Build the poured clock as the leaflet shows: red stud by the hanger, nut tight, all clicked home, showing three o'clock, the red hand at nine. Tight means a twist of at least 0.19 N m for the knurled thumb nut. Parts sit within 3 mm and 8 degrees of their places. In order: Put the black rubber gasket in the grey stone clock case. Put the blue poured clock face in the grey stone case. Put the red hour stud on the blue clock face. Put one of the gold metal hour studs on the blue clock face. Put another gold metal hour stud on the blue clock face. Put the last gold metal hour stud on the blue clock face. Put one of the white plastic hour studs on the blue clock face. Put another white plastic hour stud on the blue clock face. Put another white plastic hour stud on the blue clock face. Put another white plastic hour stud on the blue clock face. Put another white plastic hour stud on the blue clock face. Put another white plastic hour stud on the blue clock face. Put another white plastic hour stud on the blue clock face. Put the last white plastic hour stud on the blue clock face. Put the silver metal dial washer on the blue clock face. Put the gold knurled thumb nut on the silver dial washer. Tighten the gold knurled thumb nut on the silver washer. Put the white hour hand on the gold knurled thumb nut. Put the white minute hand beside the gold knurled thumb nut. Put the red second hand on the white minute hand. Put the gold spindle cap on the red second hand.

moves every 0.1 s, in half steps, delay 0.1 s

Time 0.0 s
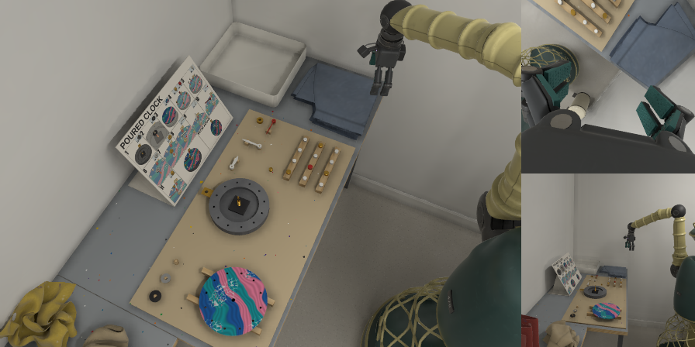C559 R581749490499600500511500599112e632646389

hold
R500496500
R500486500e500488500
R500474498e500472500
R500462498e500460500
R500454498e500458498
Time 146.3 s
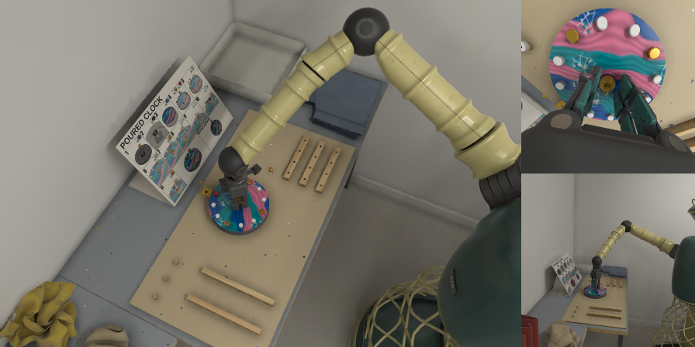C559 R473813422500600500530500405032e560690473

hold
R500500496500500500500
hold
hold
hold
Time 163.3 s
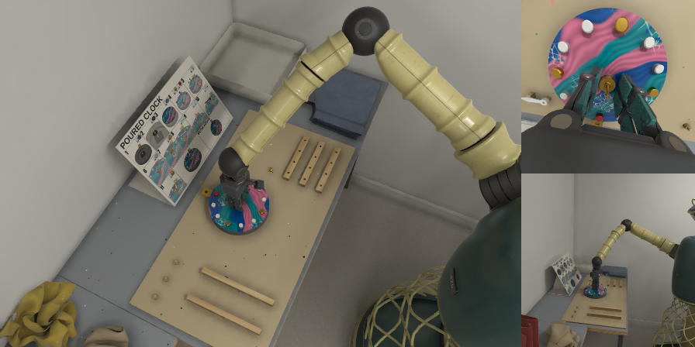C559 R473814422500600500462500408031e558687471

hold
hold
R500500498500500500482
hold
hold
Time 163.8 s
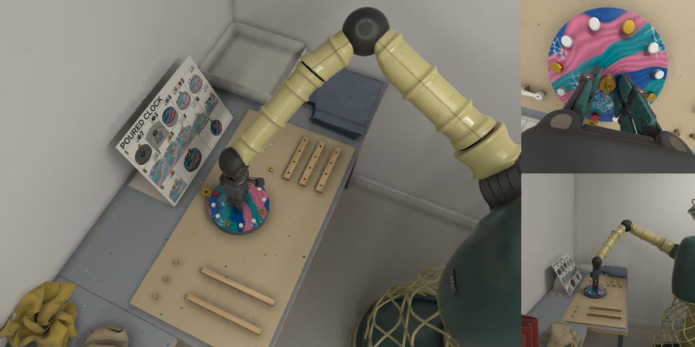C559 R473814422500600500462500408021e558687471

hold
R500498498500520500500
R500498498500562500500
R500498498500596500500e491474476
R500498496500608500500
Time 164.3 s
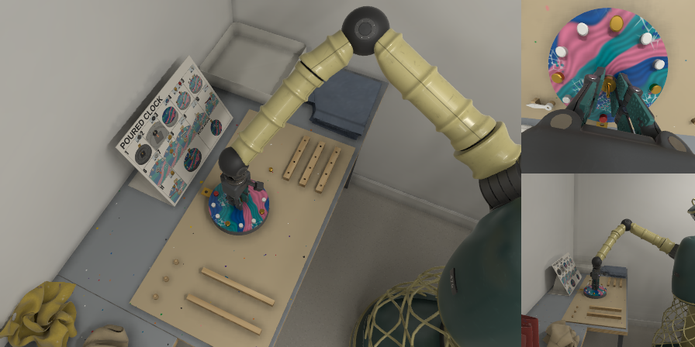C559 R473814422500600500429500430021e557684468

R500498498500608500500
R500498498500610500500e486464459
R500498498500612500500
R500500498502614500500
R500500498502616500500e483460441
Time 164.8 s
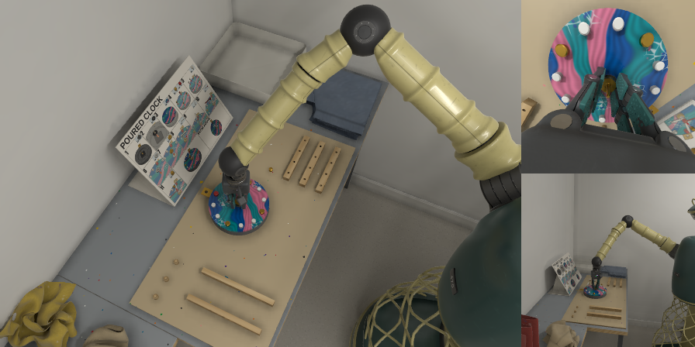C559 R473814422500600500407500536021e554674456

R500500496502618500500
R500500498500620500500
R500500498500620500500
R500500498502618498500e480470427
R500500498502618498500
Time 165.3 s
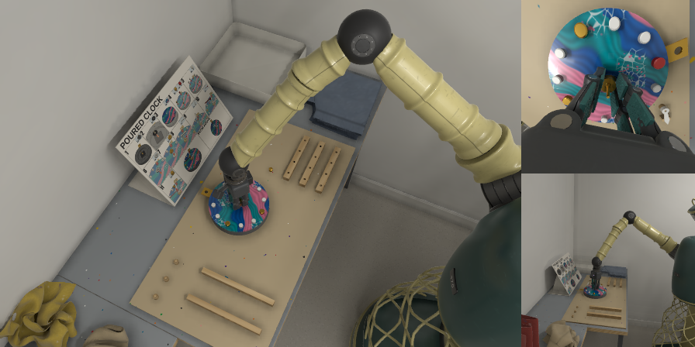C559 R473814421500600500490500600021e549665439

R500500498502618500500
R500500498502618500500
R500500498502618500490e482484419
R500500498502618500500
R500500498502616500500
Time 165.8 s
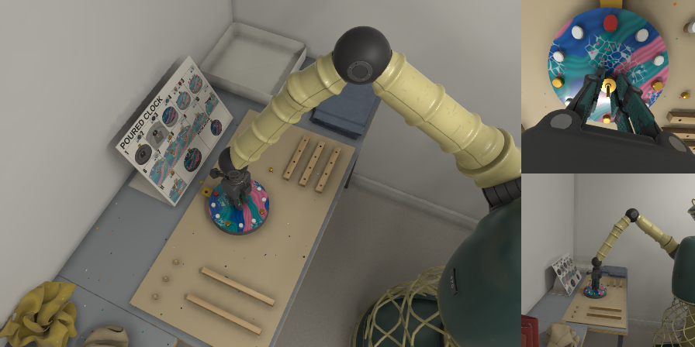C559 R473814421500600499578501562021e545659418

R500500498502604498500
R500500498502590498500e487498439
R500500498502580500500
R500500500502578500500
R500500500500576500500
